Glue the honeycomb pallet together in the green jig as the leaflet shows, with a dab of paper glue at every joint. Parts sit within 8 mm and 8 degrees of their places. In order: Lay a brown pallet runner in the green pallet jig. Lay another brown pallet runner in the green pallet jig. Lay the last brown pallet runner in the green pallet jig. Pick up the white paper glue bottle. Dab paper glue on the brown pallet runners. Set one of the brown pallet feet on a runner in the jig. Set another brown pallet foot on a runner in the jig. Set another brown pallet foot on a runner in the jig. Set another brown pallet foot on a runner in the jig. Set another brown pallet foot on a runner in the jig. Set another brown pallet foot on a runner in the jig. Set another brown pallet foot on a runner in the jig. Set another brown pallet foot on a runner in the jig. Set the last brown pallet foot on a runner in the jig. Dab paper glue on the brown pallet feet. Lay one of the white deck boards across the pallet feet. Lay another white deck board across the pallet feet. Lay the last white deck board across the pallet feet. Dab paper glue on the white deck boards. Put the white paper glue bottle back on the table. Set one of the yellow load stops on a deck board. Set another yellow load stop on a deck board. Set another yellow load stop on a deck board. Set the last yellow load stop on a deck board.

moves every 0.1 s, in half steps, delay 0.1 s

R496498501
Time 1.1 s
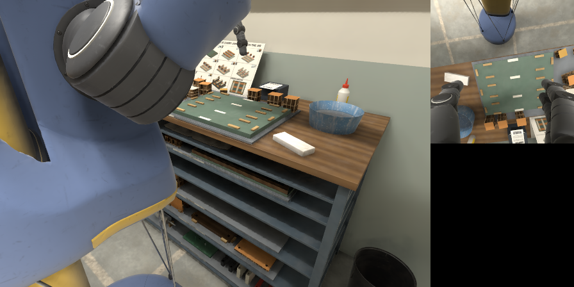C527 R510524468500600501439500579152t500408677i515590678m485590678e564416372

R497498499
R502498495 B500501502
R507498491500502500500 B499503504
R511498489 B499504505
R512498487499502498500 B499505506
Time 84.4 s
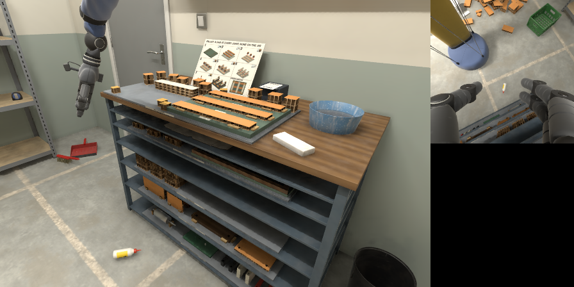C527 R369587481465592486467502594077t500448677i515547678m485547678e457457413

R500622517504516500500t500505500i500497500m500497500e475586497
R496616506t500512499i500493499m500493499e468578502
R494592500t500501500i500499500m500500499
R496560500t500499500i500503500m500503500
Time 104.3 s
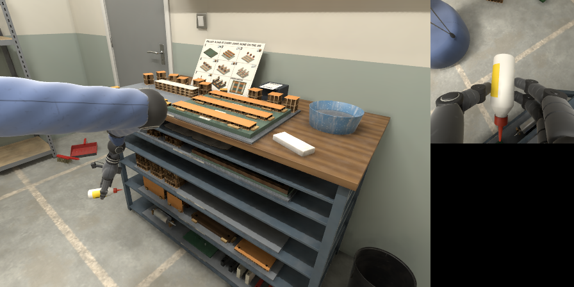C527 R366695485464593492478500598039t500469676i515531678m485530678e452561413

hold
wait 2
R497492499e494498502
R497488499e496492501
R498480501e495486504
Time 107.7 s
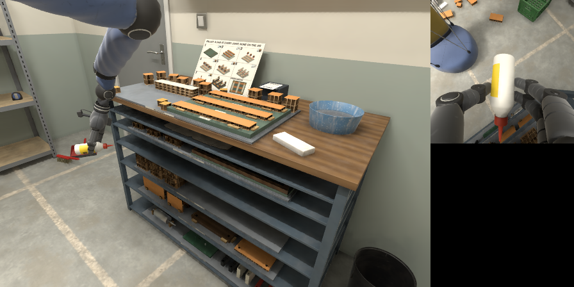C527 R367631485464593492478500598039t500469676i515531678m485530678e453498412

R497454499e496460501
R497452499e496458501
R497448499e497454503
R497452499e497458503
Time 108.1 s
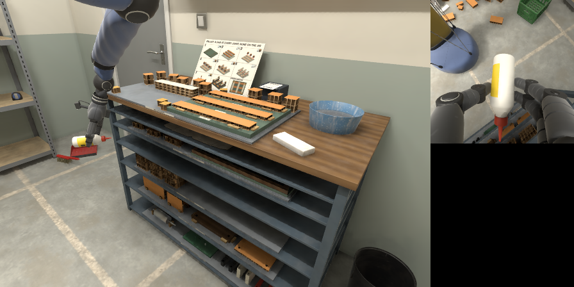C527 R367622485464593492478500598039t500469676i515531678m485530678e452489412

R499454498e496462501
R499458498e494462502
R497462499e493462503
R497470499e493470503
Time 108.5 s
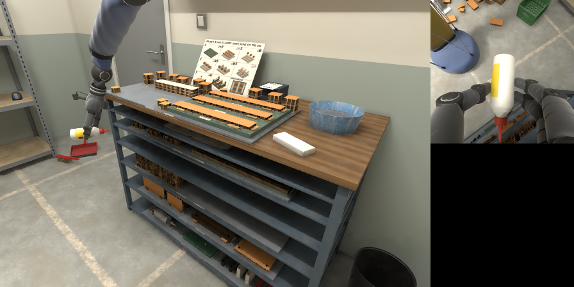C527 R367613485464593492478500598039t500469676i515531678m485530678e452479412

R497478499e496482501
R497486499
R497490499
hold
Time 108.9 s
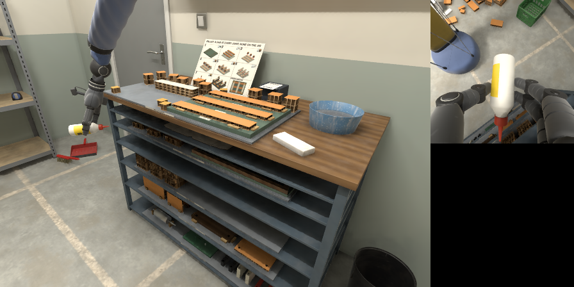C527 R367609485464593492478500598039t500469676i515531678m485530678e452475412

hold
hold
R497476499
R500452496
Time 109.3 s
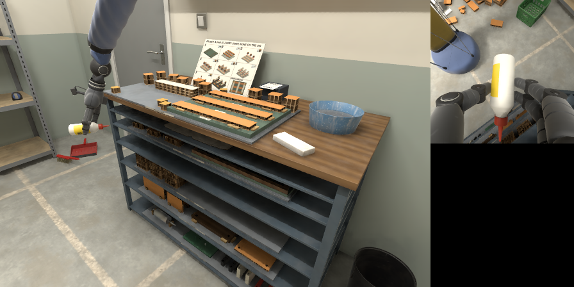C527 R367608485464593492478500598039t500469676i515531678m485530678e452475412

R513422478503504501500
R527410455504508505500e574452447
R542422432506512510500e596452417
R550446415507514512500e602474393
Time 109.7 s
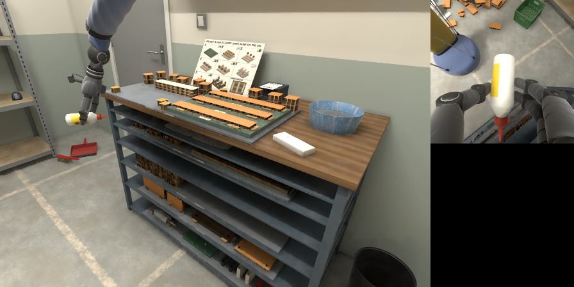C527 R371593479462592496482497598039t500469676i515531678m485530678e462468406

R555464407508516514500e602496373
R556468409510516513500e596504363
R554468409510516513500e587504356
R554468408508516514500e578502350
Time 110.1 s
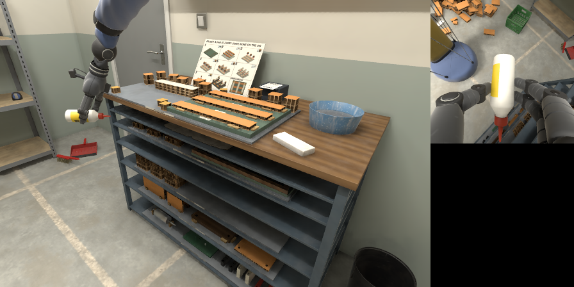C527 R382585461454589507494489599039t500469676i515531678m485530678e483464382

R554468408509518516500e570498345
R554470408510516515500e559498341
R555470407510516513500e551494336
R556470409510516513500e540490336
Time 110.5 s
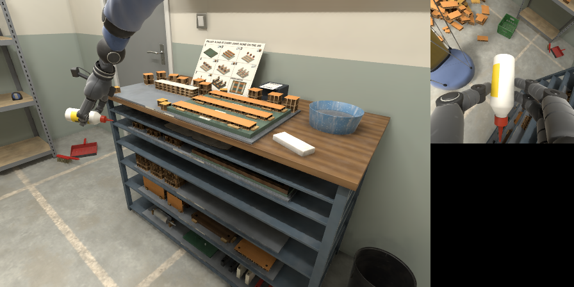C527 R394579442447583519507482598039t500469676i515531678m485530678e498463350

R556470409510518513500e530490331
R557470404510518513500e521482326
R557468404510518515500
R557468406510516515500
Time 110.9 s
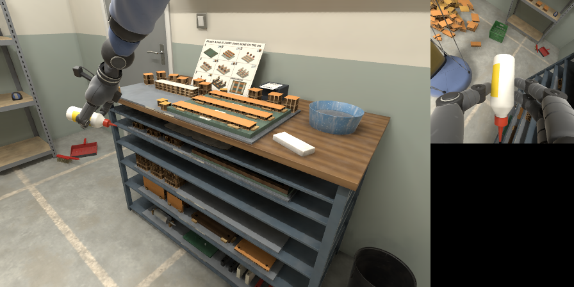C527 R407573423444576532522476595039t500469676i515531678m485530678e505460315

R557470406510516515500
R557468404510518513500
R558468402510518515500
R559466399512518515500
